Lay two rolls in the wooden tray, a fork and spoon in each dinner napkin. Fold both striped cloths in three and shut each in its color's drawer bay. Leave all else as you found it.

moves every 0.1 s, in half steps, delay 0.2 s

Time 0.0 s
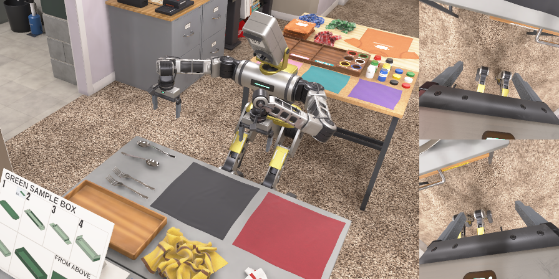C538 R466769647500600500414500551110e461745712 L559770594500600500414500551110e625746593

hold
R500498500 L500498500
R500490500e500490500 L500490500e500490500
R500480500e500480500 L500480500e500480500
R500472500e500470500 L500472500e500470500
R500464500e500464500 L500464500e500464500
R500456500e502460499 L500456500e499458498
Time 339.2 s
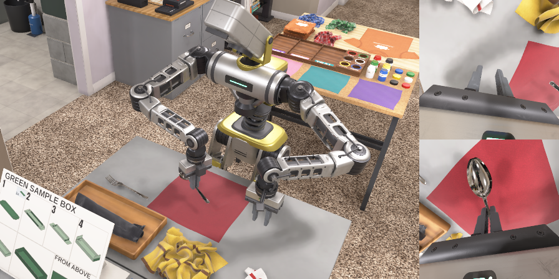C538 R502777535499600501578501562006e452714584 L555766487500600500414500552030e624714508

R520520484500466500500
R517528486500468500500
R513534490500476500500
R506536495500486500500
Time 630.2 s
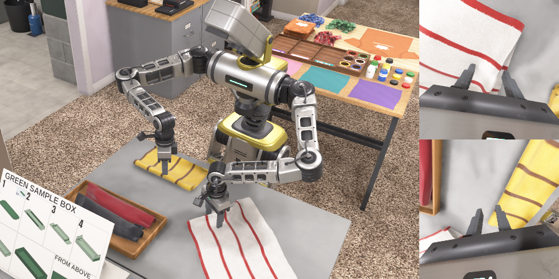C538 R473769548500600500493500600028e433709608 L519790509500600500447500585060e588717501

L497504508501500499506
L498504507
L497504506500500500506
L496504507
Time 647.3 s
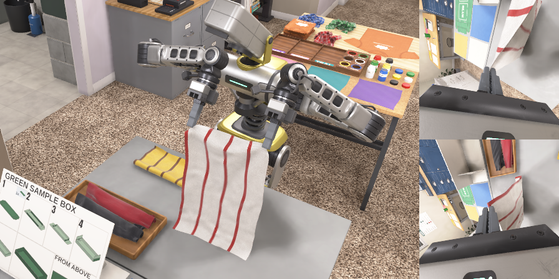C538 R497695514470581450539558571002e458669584 L551690485470581449539559571002e629684510

R519528534514500492500 L517528533514500492500
R520530533513500490500 L517530533514500492500
R519530532512500492500e494502503 L517530533513500490500
R516530532511500495500e497490508 L516530532513500490500
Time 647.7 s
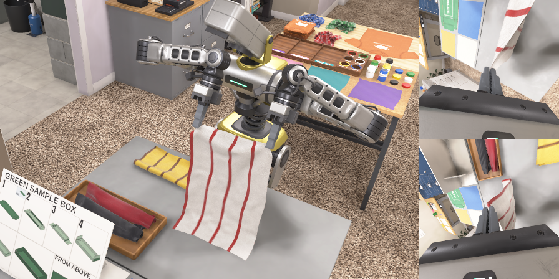C538 R501701522475587459542549577002e457669585 L555696493475587458542549576002e631685511

R516530532510500493500e497496506 L518532530516500491500
R516532532510500493500 L518534530519500491500
R518532530510500493500 L518534530517500489500
R518532530511500495500 L516534529516500491500
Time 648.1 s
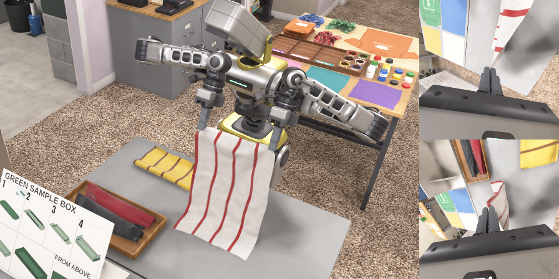C538 R505707529479592466544540580002e456669586 L558703500481593468545538581002e632687512

R516532529511500495500 L516534529516500491500
R516534529512500492500 L516534529517500489500
R516534529512500492500 L516534529519500488500
R516534529513500493500 L515534530519500491500
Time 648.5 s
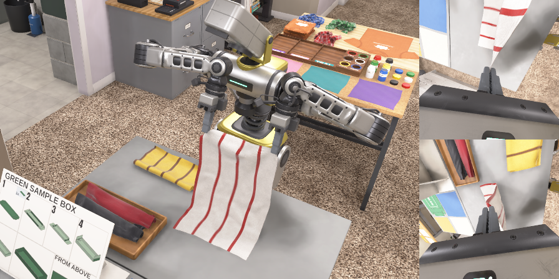C538 R509715536483595473546531583002e455672585 L562711506488597480547524585002e633688513

R516534529513500493500 L516534529519500491500
R516536529513500493500 L516534529519500488500
R515536527514500492500 L516534529519500488500
R515536527513500490500 L516534529519500488500e506504503
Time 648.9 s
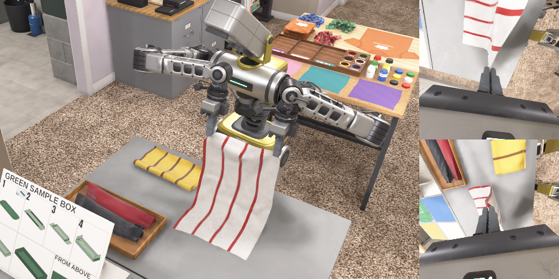C538 R513722542489598482548521585002e454677584 L566718513496600494549507587002e634691513

R516536529513500490500 L516534529520500489500e506506503
R516536529516500491500 L513534529519500491500e504510502
R515536527516500491500 L515536527519500488500e503510500
R515536527514500492500 L515536527519500488500e500508500
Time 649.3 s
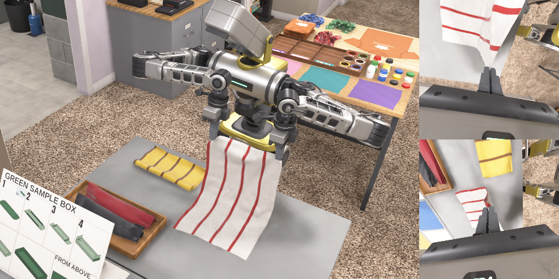C538 R516730549495600493549509587002e453682583 L569726519505600508549490587002e635692513

R516536529514500492500 L515536527517500489500
R518534527514500492500 L516536529517500489500
R516534529514500492500 L516534529517500489500
R516534529516500491500 L515534527516498491500
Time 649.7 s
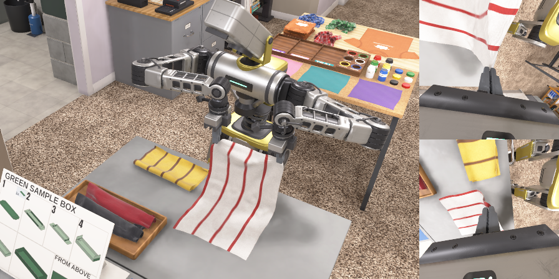C538 R519738555502600504549496587002e453689582 L572734525514597522547474584002e636695514

R516534529514500489500 L516534529516498491500
R515536527512500492500 L515536527514500492500
R513538526511500495500 L515538524513500493500
R513538526510500493500 L513538523513500493500
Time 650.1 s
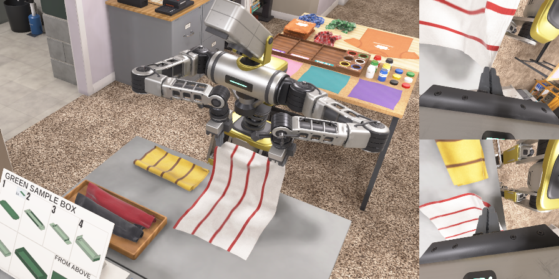C538 R523746561509599515548483586002e452696581 L576742532521592534544460581002e636697514

R513538523509500495500 L513538523511500495500
R509532516506500497500 L508532517507500496500
R507522510503500497500 L507522510
R503512506 L504510504501500499500
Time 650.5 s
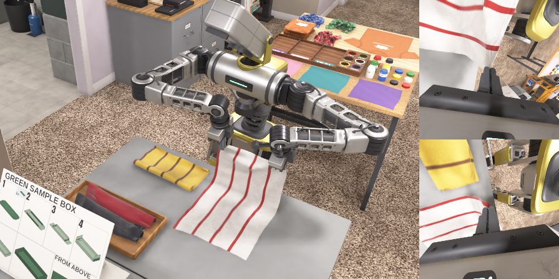C538 R526755566512597522547475584002e452702581 L579750537525587542542451577002e637700514

hold
L500500500
hold
hold
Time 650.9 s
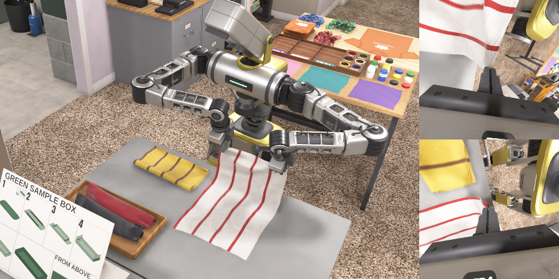C538 R526757567513597522547474584002e452703582 L580752538526587543541450576002e637700515

hold
R497504494 L496504493499500501500
R496508487 L493506484
R493512481501502501500 L491510476497502503500
R492514477 L489514471496502504500
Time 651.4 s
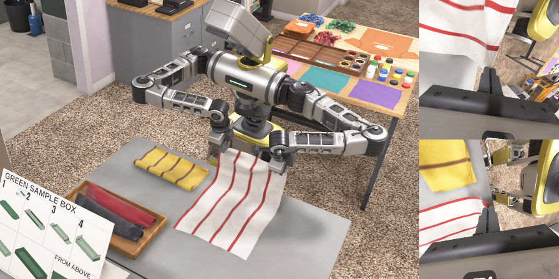C538 R526758566513597522547474584002e452704582 L579753536525587542542451577002e637700514

R491516476499500501500 L488518470493502504500
R491518476 L488518470493502504500
R491518476497502500500 L487520468493500504500
R489518477497502500500 L485520470491500505500
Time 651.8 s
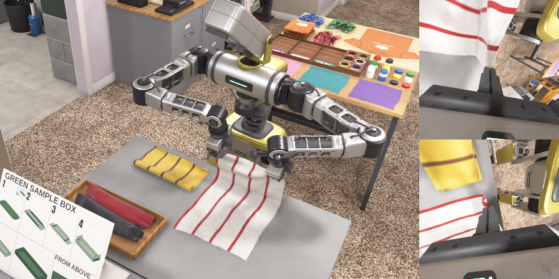C538 R524761561513597522548474584002e453705581 L576757530523590538544456578002e635701513

R487520477497500503500 L485520473491500505500
R487522477497500503500 L485522473491500505500
R488522478497500503500 L485524473491500505500
R487522477496500501500 L485524476491500505500
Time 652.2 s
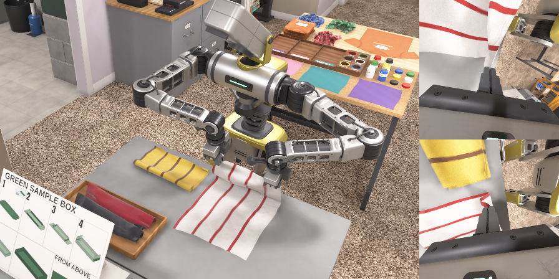C538 R521766556512597520549477584002e453707581 L573761523520593532546462580002e633702512

R488522478496500501500 L485524476490500507500e493496496
R487522477494500503500 L485526476490500507500
R487522477 L485526476490500507500
R488522478497500503500 L485526476489500505500
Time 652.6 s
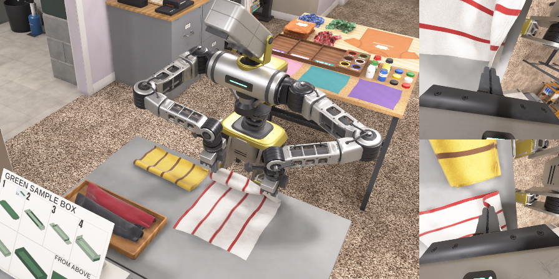C538 R518770551510598517549480585002e453708581 L570767518515595526547470583002e632702511

R488522478496500504500 L485526476489500505500
R488522478494500503500 L485526476491500505500
R488522478496500501500 L487524474491500505500
R488522478496500501500 L485524476491500505500
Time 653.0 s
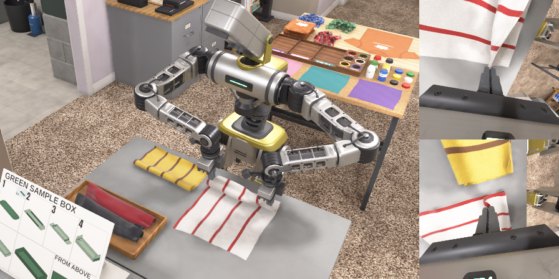C538 R516775546508599514549484586002e454710581 L566773512512598519548478585002e630704510

R488522478494500503500 L487526477490500507500
R489522480496500504500 L488528478490500507500
R489520480496500504500 L488528478491500505500
R489520480494500503500 L488528478493500504500
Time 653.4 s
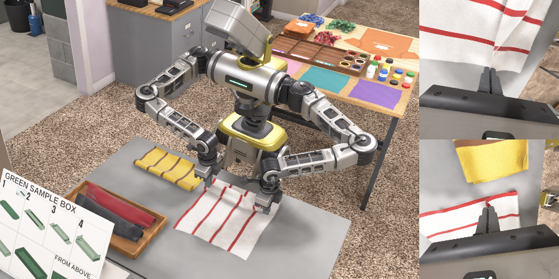C538 R513780541506599511549487586002e455712580 L563779507507599512549486586002e629706509

R489524483494500503500 L489528480493500504500
R491524484493500504500 L491528481491500505500
R492520488494500503500 L492526486493500504500
R495514491496500501500 L495520491
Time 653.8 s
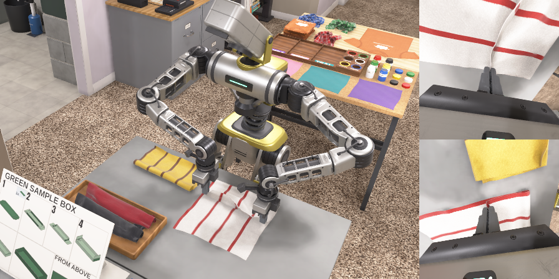C538 R511785537503600507550492587002e456714580 L561785503504600506550493586002e627708508

R496508496497500503500 L497510494499500501500
hold
hold
hold
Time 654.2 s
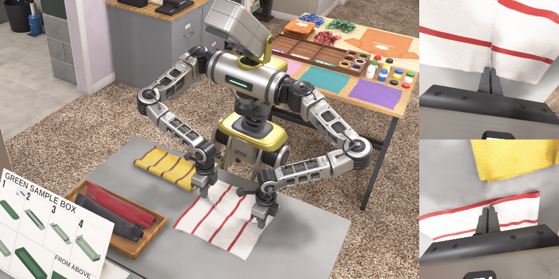C538 R510787536502600505550495587002e457714580 L560788501503600505550495587002e626709508

hold
R500500500500500500504 L500500500500500500504
R499500499
R499500499500500500506 L499498499500500500506
R499500499
R497500497500500500505 L497500497500500500506
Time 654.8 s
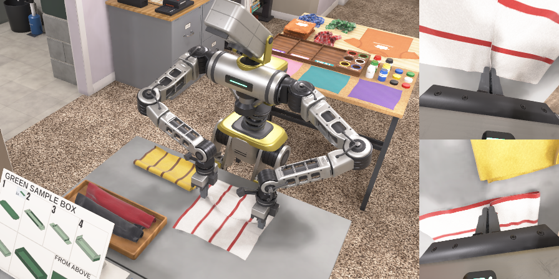C538 R510787536502600505550495587007e457714580 L560787501503600505550495587007e626709508

R499500496 L497500497
R500498497500500500503 L497500497
R500498497
L500498497
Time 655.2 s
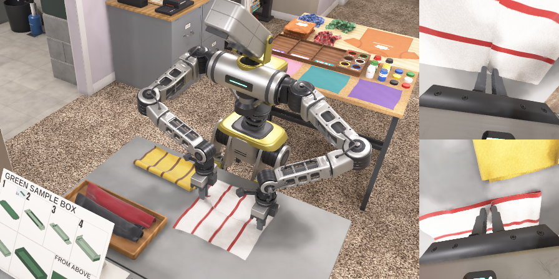C538 R510787535502600505550495587015e457714580 L560787500503600505550495587013e625709508

hold
L500500500500500500505
hold
hold
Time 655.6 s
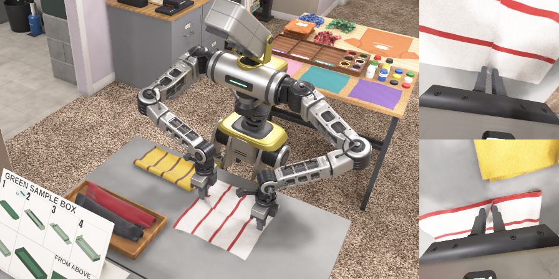C538 R509787535502600505550495587015e457714580 L560787500503600505550495587016e625709508

hold
hold
R497488497500500500504 L499486496
R493472493500500500506 L497470489500500500504
R482462481 L492460477499500501500
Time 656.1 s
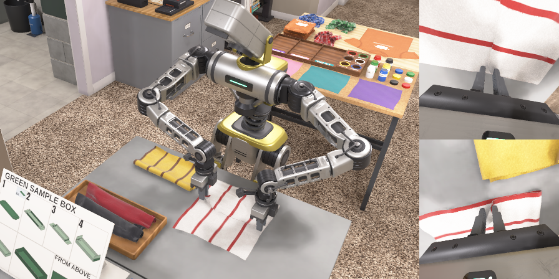C538 R509786535502600505550495587018e457714580 L560786500503600505550495587018e626708508

R474460467500500500505 L484460466497500500505
R467466454496500501500 L476468457496500501500
R468478448494500503503 L472478453496500504500
R466486444 L472484453496500504500e471492486
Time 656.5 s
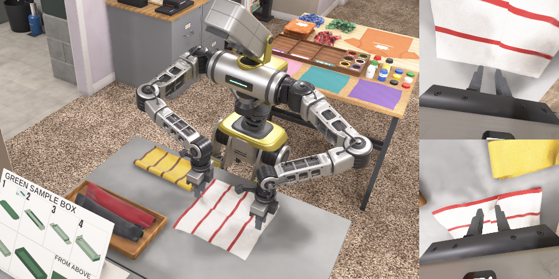C538 R504778528502600503550496587026e456709579 L556778493502600502550497587026e624706507

R468490442497500503500 L473490451496500501500
R465496442 L473496451
R468502442 L473502454499500501505
R468508442 L474508455499502501500
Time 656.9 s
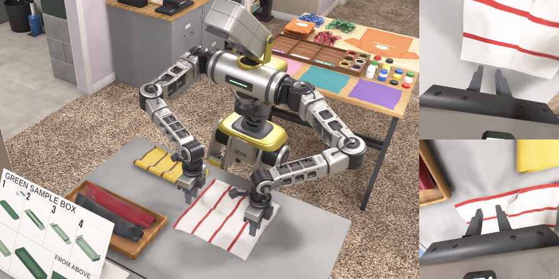C538 R497776515500600501550499587029e460708576 L550776482501600500550499587026e617705504

R470514443 L476516457
R472526447 L477526461
R477536455 L481534468
R487538474 L488536481500502500500
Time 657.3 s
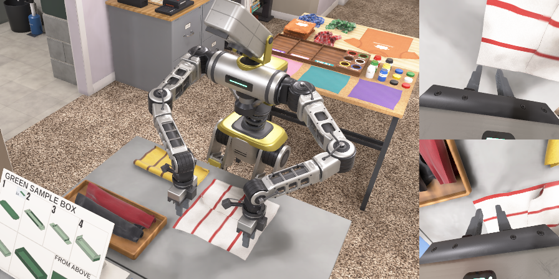C538 R490779503500600502550498587029e471710571 L545779473500600500551500586031e609708502

R496532490 L496532493500502500503
R500520497 L499518499
L500504500497500500494
L500500500
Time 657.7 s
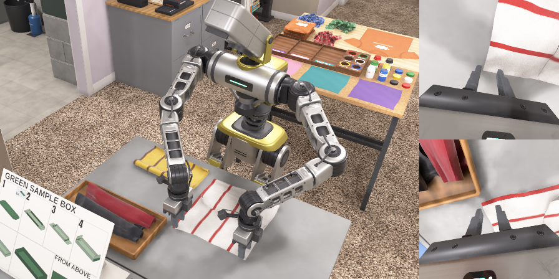C538 R488785500500600501550499587029e478714568 L543786470500600501551499586034e605711501

hold
hold
hold
R497502500499500499500 L500502500
R497506500496498496500 L501506499
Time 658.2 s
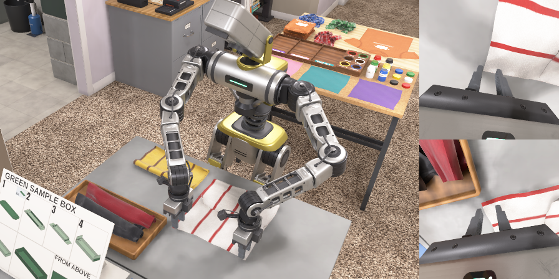C538 R488786499500600501550499587029e478714568 L543786470500600499551500586028e605711501

R496512501495496494500 L501512499
R496514501496494493500 L503516500
R497512500496494493500 L503514500
R497508500496496496500 L501510499
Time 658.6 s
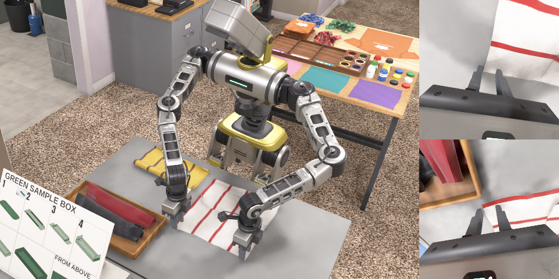C538 R487788500504600498547500588029e475716570 L543788470500600499551500586028e605712501

R497504500
R500502500
hold
hold
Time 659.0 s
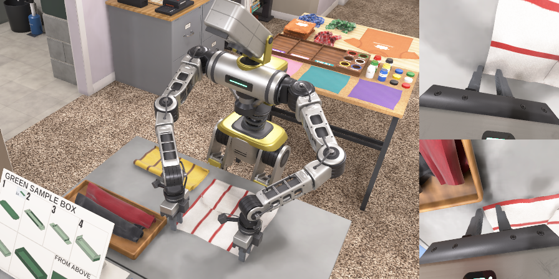C538 R487789500506600496546501589029e473717571 L544789470500600499552500586028e605712501

L500500500
R500502500 L500502500
R500506500 L500506500
R500508500 L500508500
R500508500 L500508500
hold
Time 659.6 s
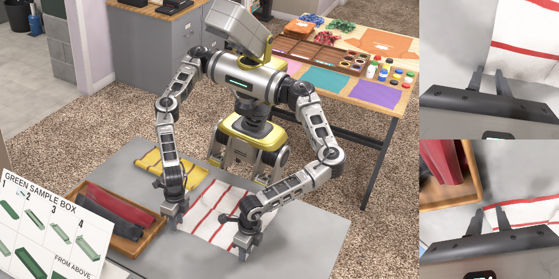C538 R487789500506600496546501589029e474717571 L544790470500600499551500586028e605713501

R500508500501500499496 L500508500500500500496
R501508501 L501508501
R501508501500500500494 L501508501500500500495
R501508501 L501508501
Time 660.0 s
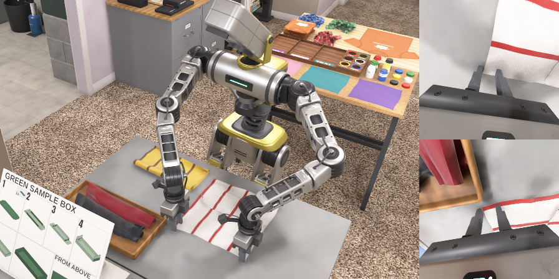C538 R487789500506600497546500589025e474717571 L544790470500600499552500586025e605713501

R501508501500500500495 L501508501500500500494
L503508503
R500506503500500500496 L503508503500500500496
hold
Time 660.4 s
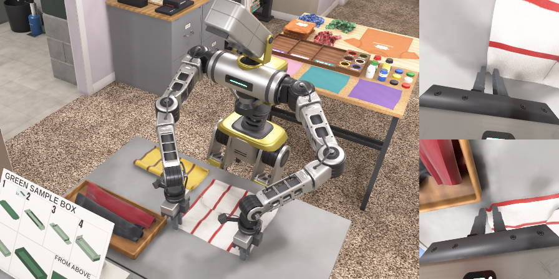C538 R487789500506600497546500589016e474717571 L544790470500600499552501586015e605713502

R500508503500500500497 L503510503501500499497
hold
R500508503500500500497 L503508503500500500497
L504508504
